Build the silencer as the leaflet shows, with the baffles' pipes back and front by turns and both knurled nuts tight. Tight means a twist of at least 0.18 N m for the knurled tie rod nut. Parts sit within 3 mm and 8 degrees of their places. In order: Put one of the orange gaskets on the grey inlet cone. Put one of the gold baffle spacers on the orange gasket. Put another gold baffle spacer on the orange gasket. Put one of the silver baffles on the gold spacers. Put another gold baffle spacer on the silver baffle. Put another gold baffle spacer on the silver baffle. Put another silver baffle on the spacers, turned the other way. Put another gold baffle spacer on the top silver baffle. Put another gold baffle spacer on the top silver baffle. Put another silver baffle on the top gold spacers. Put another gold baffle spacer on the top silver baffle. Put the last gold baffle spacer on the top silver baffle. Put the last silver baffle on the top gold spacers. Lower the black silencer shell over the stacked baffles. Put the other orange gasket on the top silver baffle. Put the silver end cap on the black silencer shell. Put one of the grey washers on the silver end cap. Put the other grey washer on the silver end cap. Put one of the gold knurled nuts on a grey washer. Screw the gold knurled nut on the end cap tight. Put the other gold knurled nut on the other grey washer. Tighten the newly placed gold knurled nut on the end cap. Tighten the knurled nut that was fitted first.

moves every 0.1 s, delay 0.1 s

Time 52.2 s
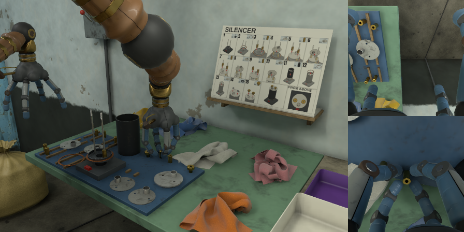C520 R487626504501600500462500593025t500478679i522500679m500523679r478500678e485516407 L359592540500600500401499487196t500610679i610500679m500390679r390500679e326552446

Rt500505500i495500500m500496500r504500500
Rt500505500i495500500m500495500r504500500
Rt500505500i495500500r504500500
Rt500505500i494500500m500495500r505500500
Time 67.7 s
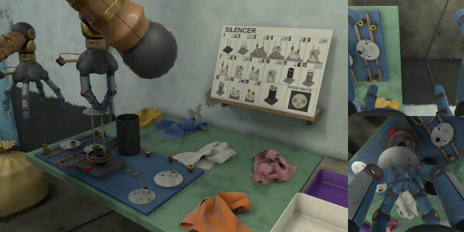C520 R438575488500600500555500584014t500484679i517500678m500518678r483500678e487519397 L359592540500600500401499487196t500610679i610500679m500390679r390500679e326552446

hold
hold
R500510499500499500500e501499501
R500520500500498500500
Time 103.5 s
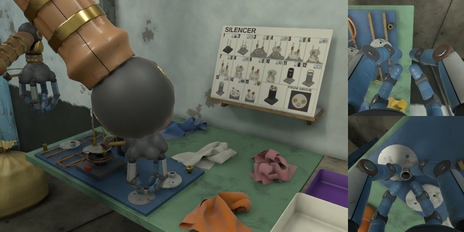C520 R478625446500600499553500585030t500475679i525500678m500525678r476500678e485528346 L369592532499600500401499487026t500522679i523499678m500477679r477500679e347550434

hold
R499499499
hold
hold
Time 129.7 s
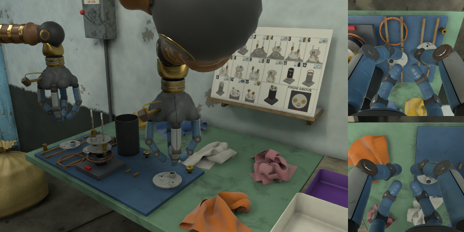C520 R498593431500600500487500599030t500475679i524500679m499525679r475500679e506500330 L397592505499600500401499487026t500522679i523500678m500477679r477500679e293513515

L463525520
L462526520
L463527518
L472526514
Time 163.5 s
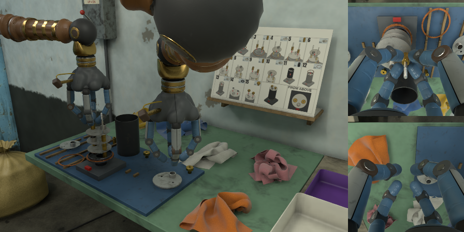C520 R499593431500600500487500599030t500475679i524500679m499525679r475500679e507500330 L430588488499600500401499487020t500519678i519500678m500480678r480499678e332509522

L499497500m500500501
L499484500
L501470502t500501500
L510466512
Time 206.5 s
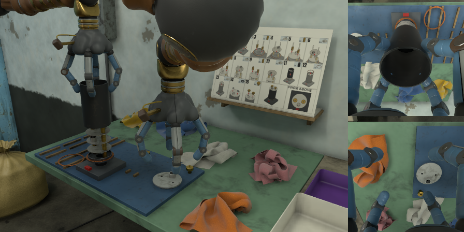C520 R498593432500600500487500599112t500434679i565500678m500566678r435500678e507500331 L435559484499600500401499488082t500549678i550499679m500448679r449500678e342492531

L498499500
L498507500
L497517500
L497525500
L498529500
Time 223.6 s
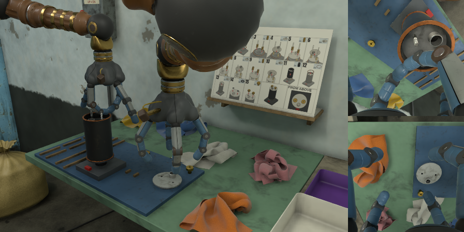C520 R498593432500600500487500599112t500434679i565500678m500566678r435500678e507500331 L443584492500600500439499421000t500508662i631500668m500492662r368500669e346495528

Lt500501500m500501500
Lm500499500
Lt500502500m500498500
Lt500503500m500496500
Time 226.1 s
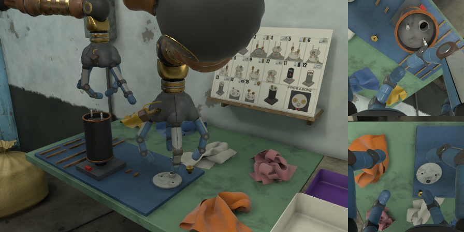C520 R498593432500600500487500599098t500441679i559500679m500559679r441500679e507500331 L440569494500600500433500426012t500516663i644500659m500484662r356500659e344489533

Rt500512500i489500500m500489500r511500500 L455512523500512500500e456494509
Rt500512500i489500500m500489500r511500500 L455513524499512500500e457493507
Rt500512500i489500500m500489500r511500500 L456514523499512501500e458493505
R500501501500502500500t500512500i489500500m500489500r511500500 L457514524500512501500e460492504
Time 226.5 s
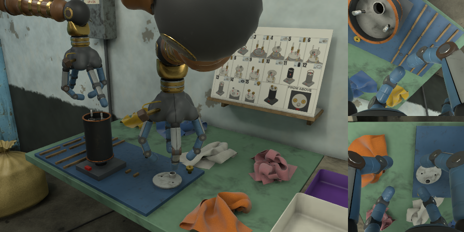C520 R498593432500600500487500599070t500457679i546500679m500546679r455500679e507500331 L421575504500600499420500440012t500516663i644500659m500484662r356500659e325486537

R499505510500509500500t500512500i489500500m500489500r511500500 L458514524500512500500e461490502
R499509522500517500500t500512500i488500500m500489500r512500500 L458514523500512500500
R499513533500523500500t500505500i488500500m500488500r512500500 L457515523500512501500
R499516539500528499500t500505500i495500500m500490500r505500500 L457516523500512501500
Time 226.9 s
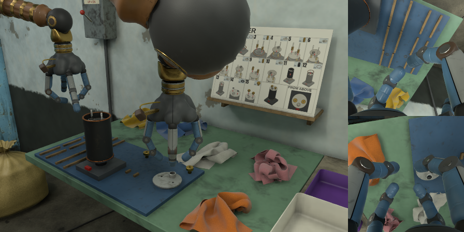C520 R498596439500600500505500600042t500472679i532500679m500533679r468500679e505504335 L402581514500600500410500456012t500516663i644500659m500484662r356500659e306482537

R498518540500530499500t500503500i495500500m500495500r505500500 L457515524500512500500e466487498
R498519539500531499500t500503499i497500499m500497499r504500499e485525541 L457514523500512500500e467485497
R499518539500531499500t500508497i487500495m500490495r513500495 L457514522500512500500e469486496
R501518537501528499500t500501499i498500499m500498499r502500499 L458514521500511500500e472487495
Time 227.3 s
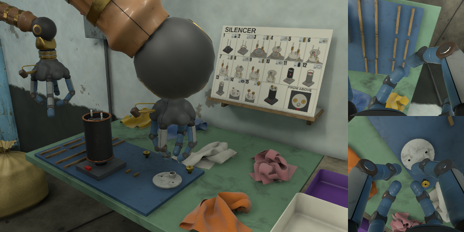C520 R498605457500600499549501587031t500475678i526500678m500526678r475500679e499516351 L384588524500600499403500474012t500516663i644500659m500484662r356500659e290477536

R500519527501520499500t500505498i493500497m500493497r506500497 L465512518501510500500
R500518515501512498500t500496502i504500503m500504503r495500503 L474509513501508500500
R500511505 L486504506
R501503500501501499500 L496500501
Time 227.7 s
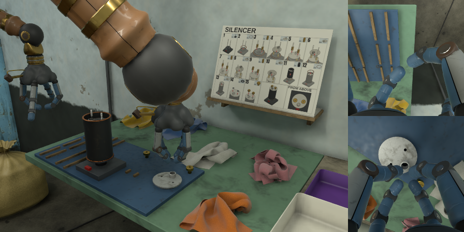C520 R498613467500600498570501571025t500478678i522500677m500522677r478500677e493523365 L370594532500600500401500488012t500516663i644500659m500484662r356500659e279472533

R500499498501500500500
R500499499i501500500
hold
hold
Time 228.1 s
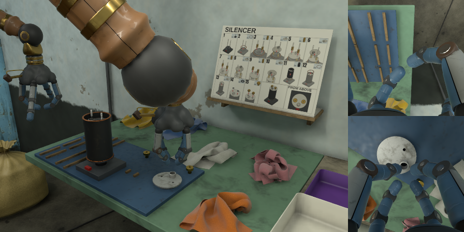C520 R498613467500600499571501571030t500475679i524500679m500524679r476500679e492523365 L370593532500600500401500487012t500516663i644500659m500484662r356500659e278472533

hold
L501499498
hold
hold
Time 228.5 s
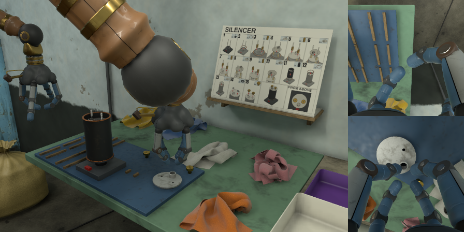C520 R498613467500600499570500571030t500475679i525500679m500524679r476500679e492523365 L370594532500600500401500487012t500516663i644500659m500484662r356500659e278472533

hold
R500509497
R499518496500499500500
R498522496
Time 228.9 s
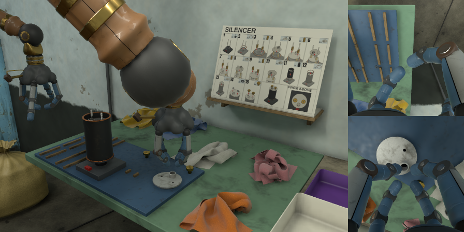C520 R498614467500600499570501571030t500475679i525500679m500524679r476500679e492524365 L370593532500600500401500487012t500516663i644500659m500484662r356500659e279472533

R499521497
R499517498501499499500
R500513498e499501504
R500507498
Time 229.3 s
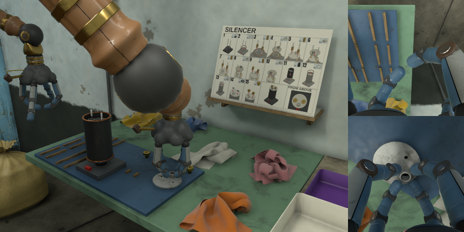C520 R497624466500600499569500572030t500475679i525500679m500525679r476500679e489526365 L370594532500600500401500487012t500516663i644500659m500484662r356500659e279472533

hold
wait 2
Rt500505500i495500500m500495500r505500500
hold
Rt500505500i495500500m500497500r505500500
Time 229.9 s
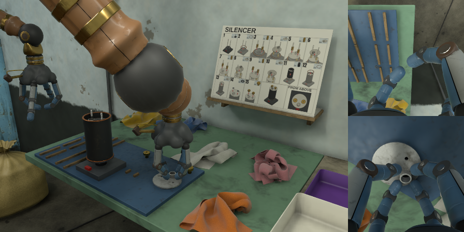C520 R498625466501600500569500572028t500476679i524500679m500524679r476500679e489526366 L370594532500600500401500487012t500516663i644500659m500484662r356500659e279472533

Rt500505500i495500500m500500499r501500500
Rt500500499i495500500
Rt500504498i494500497m500490496r507500497
Rt500512493i483499490m500478489r520500489
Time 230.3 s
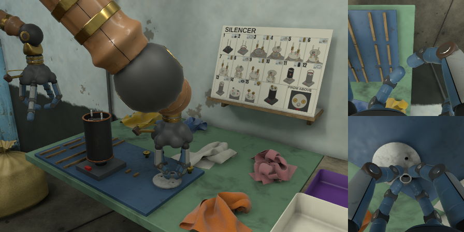C520 R497625466501600500569500572024t500480679i518500680m500524679r479500680e489526365 L370593532500600500401500487012t500516663i644500659m500484662r356500659e279472533

R500496498t500520488i473499481m500470482r531500480
R500485498t500521487i470500479m499471481r533500478
R499474499500493500500i471500480m499472482
R496466500500481501500i472500481
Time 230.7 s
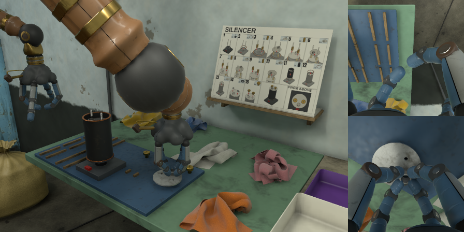C520 R498621466501600500568500573016t500482678i517500678m501518677r481500679e489526365 L370594532500600500401500487012t500516663i644500659m500484662r356500659e279472533

R491463501500469501500m498472482e525475503
R483462503500461500500e528471507
R475464505499458500500e525471512
R467467506499457500500e521473517
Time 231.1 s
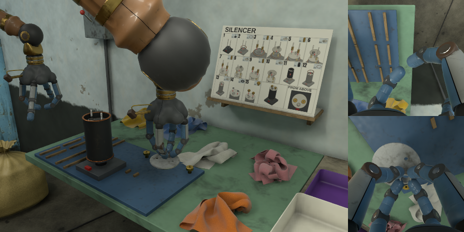C520 R492606467501600500526499597016t500482678i517500678m501518677r481500679e499516364 L370594532500600500401500487012t500516663i644500659m500484662r356500659e279472533

R463468507499456501500e519473521 L499499499
R461470507499456501500e517474524
R461471506499457501500e516473527
R461471506500457501500e514473529
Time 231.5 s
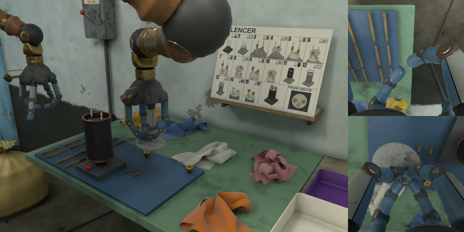C520 R476592470501600500461500592016t500482678i517500678m501518677r481500679e507505371 L370593532500600500401500487012t500516663i644500659m500484662r356500659e279472533

R461470506500457501500e511473531
R461471507500457501500i472499481m497472482r532499478e508472534
R462471507500457500500
R462469507499457500500
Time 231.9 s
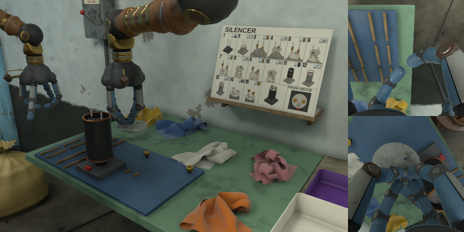C520 R462581473501600501417500556016t500482678i517500678m501518677r481500679e513493383 L370593532500600500401500487012t500516663i644500659m500484662r356500659e278472533

R461469508499457501500
R461470509500457501500
R463475507500457501500
R467481506500457500500e493476536
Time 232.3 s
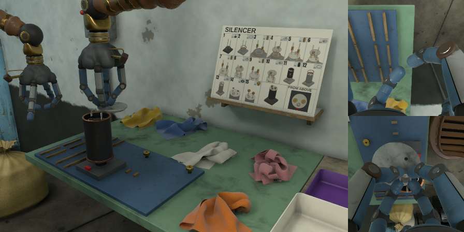C520 R443567477500600501401501485016t500482678i516500678m500518677r481499679e513481400 L370594532500600500401500487012t500516663i644500659m500484662r356500659e279472533

R474494504500458500500i473499482m496473483r532499479e493479530
R483508501500459501500e493486522
R491518499500467501500e494497513
R497521499500480501500
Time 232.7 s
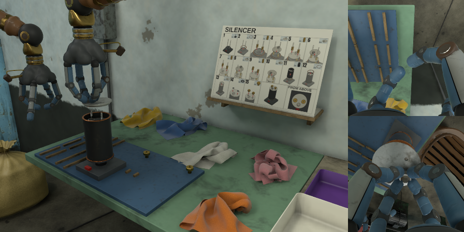C520 R432567479500600500429500430016t500482678i516500678m500518677r480499679e510472413 L370594532500600500401500487012t500516663i644500659m500484662r356500659e279472533

R499516499500491500500
R500507498
R500501498501500500500
hold
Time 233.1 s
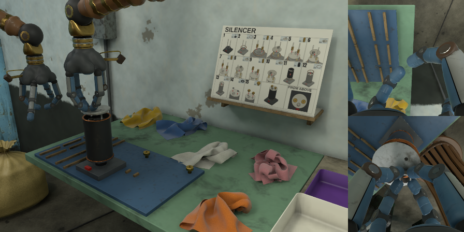C520 R432573479500600500438500421016t500482678i516500678m500518677r480499679e508473415 L370593532500600500401500487012t500516663i644500659m500484662r356500659e278472533

hold
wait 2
R501499499
hold
R501499498
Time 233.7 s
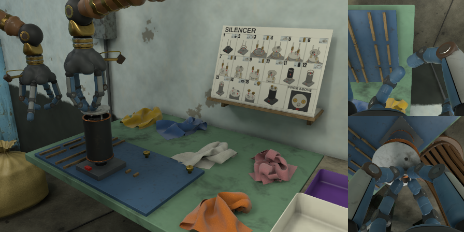C520 R432573480500600500438500421016t500482678i516500678m500518677r480499679e508474415 L370593532500600500401500487012t500516663i644500659m500484662r356500659e278472533

Rt499520488i474498483m496473483r533500478
hold
hold
R501500498
R501502497501499500500
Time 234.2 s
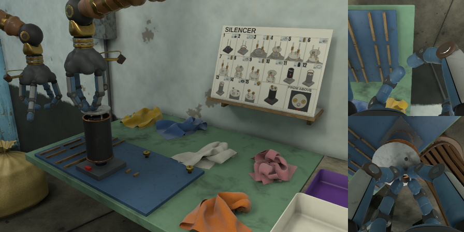C520 R432573479500600500438500421016t500482678i516499678m500518677r480499679e508473415 L370593532500600500401500487012t500516663i644500659m500484662r356500659e278472533

R501503497
R500504498
R500504499
R500503498
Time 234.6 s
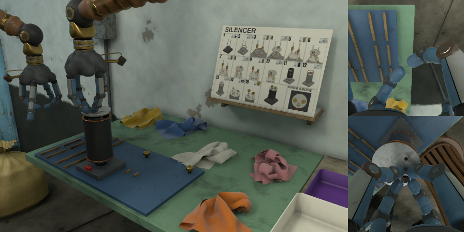C520 R432574479500600501439501421016t500482678i516499678m500518678r480499679e509474414 L370593532500600500401500487012t500516663i644500659m500484662r356500659e278472533

R500501498
hold
Rt499520487i475498483m495473483r533499477
hold
R500500499
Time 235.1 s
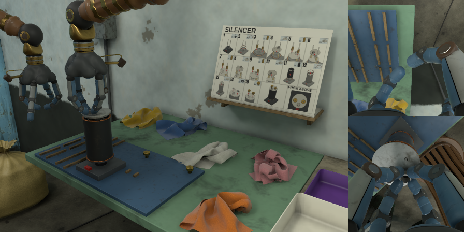C520 R432575479500600501439501421016t500482678i516499678m500518677r480499679e508475414 L370594532500600500401500487012t500516663i644500659m500484662r356500659e278472533

R501502499
R501504498500501500500
R500506498
R500506498t499520488i476498484
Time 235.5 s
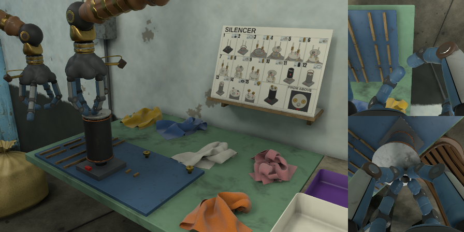C520 R432576479500600501439501421016t500482678i516499677m500518678r480499679e508476414 L370593532500600500401500487012t500516663i644500659m500484662r356500659e278472533

Rt499520488r533500477
Rt499520488
Rt499520487
Rt499520488
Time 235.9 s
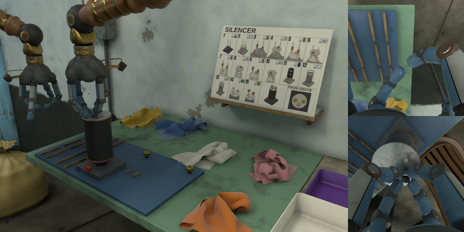C520 R432578479500600501438501421016t500482678i516499677m500518678r480498679e508477414 L370593532500600500401500487012t500516663i644500659m500484662r356500659e278472533

R500500498t499515491i482499489m496479488r526500484 Lt500503500m500497501
Rt500505497i494500496m499493496r509500495 Lt500506500m500494501
Rt500499500i501500500m500501500r499500500 Lm500495500
Rt500499500m500501500r499500500
Rt500499500i501500500m500502500r498500500
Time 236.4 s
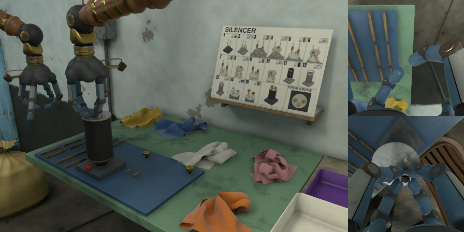C520 R432578479500600501438501421018t500481678i518499678m500519678r479499679e508477414 L370593532500600500401500487022t500521663i644500659m500480663r356500659e278472533

Rt500498500i502500500m499502500r498500500 Lm500499500
Rt500497499i503500499m499503499r497500499
Rr497500500
Rt500499500i501500500
Ri502500501m500502501
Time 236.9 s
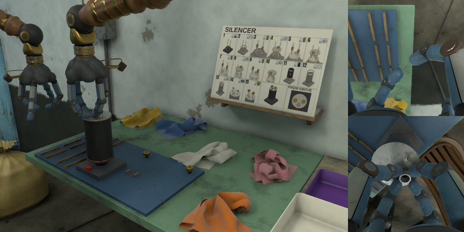C520 R432578479500600501438501421024t500477678i520499677m499521678r477499678e508477414 L370594532500600500401500487024t500522663i644500659m500478663r356500659e278472533

R501497498500501500500t500499501i502500501r500501500
R501485498500506500500
R504474496500513501500i502500500
R517481487500525501500i502501500
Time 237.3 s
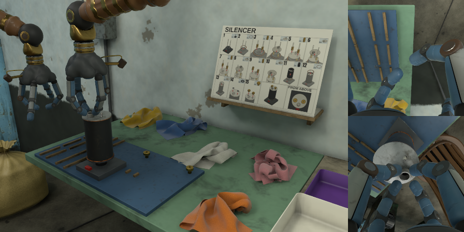C520 R433574479500600501433501425028t500476679i523499678m499524678r475499678e508476413 L370594532500600500401500487024t500522663i644500659m500478663r356500659e278472533

R531495477500535500500e516507461
R539506470500539500500m501501500e516512451
R542511468500539500500 L503500498
R543512468499538500500t500499500 L511505500500495500500
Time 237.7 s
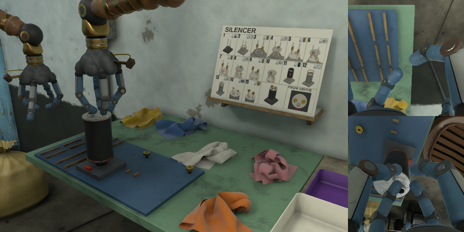C520 R446573469500600502405500468029t500476679i524500678m500524678r475500678e515478397 L370593532500600500401500487024t500522663i644500659m500478663r356500659e279472533

R542511469499537500500 L522510502500488500500
R542511469500537500500 L532516504500483501500
R542513468500537500500 L539519505500480500500e538530501
R542513468499537500500 L542519504500479500500
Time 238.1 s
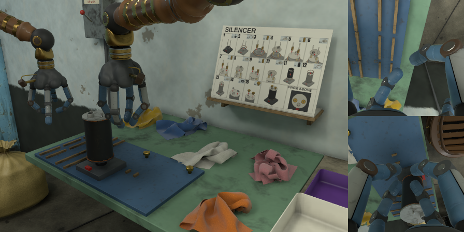C520 R465578456500600502403499525030t500475679i524500678m500525678r475500678e518485371 L381599533499600499405499468024t500522663i644500659m500478663r356500659e286479533

R541512468499538499500 L541518505501479500500
R541512469499538499500e491512454 L540519505501480500500
R541512470500537499500 L540520505501480499500
R540512470500537500500 L540521505501479499500
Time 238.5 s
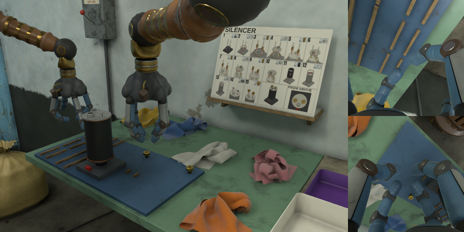C520 R484584443500600501433500574030t500475679i524500678m500525678r475500678e515492348 L399608536499600498420498440024t500522663i644500659m500478663r356500659e303492532

R537512470500537500500 L538521504501480499500e542521491
R527517478499533499500 L528521502501486499500
R514521488499527499500 L516519501501492499500
R504514496500515499500 L506511501
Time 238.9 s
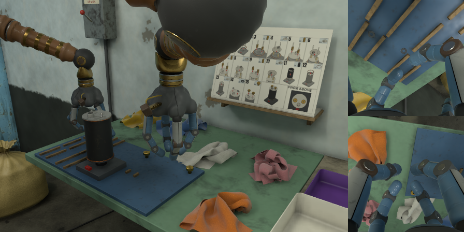C520 R498591432500600500479500598030t500475679i524500678m500525678r475500678e507499331 L414617538499600498438498422024t500522663i644500659m500478663r356500659e319501528

R500503499500505499500
L498499500
hold
L499499499501500500500
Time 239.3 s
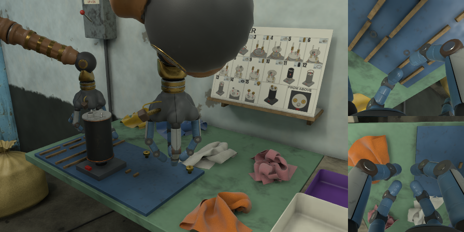C520 R498593432501600500488500599030t500475679i524500678m500525678r475500678e505502329 L415619538500600499439499421024t500522663i644500659m500478663r356500659e321503527

hold
R498500500
hold
R498499501
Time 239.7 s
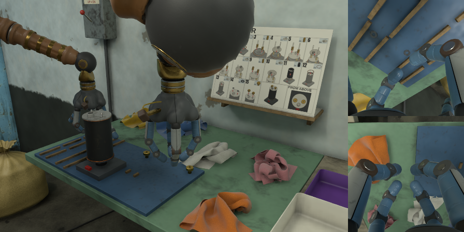C520 R498593432501600500488500599030t500475679i524500678m500525678r475500678e505502329 L415619538499600500439499421024t500522663i644500659m500478663r356500659e321503527

hold
hold
R499499499
L499507500
L499521501
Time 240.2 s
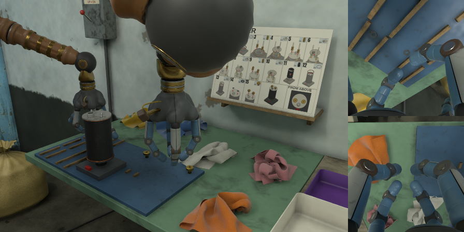C520 R498593432501600500488500599030t500475679i524500678m500525678r475500678e505502330 L415619538499600500439499421024t500522663i644500659m500478663r356500659e321503527

L499529500
L497528501e512511491
L497519501
L498508500
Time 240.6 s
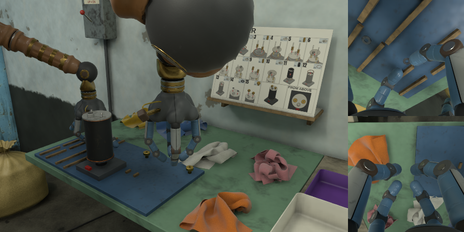C520 R498593432501600500488500599030t500475679i524500678m500525678r475500678e505502330 L415630539499600499439499421024t500522663i644500659m500478663r356500659e325508524

hold
hold
hold
Lt500495500m500505500r498500498
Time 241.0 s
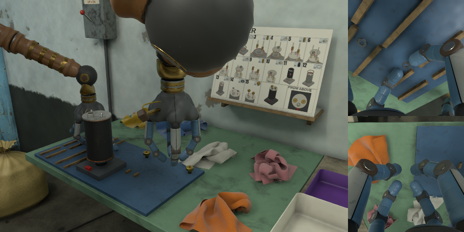C520 R498593432501600500488500599030t500475679i524500678m500525678r475500678e505502330 L414632539499600500439499421023t500521663i644500659m500478663r356500659e325509523

hold
Lt500495500
Lt500495500m500505500
L499499500t500495500m500504500
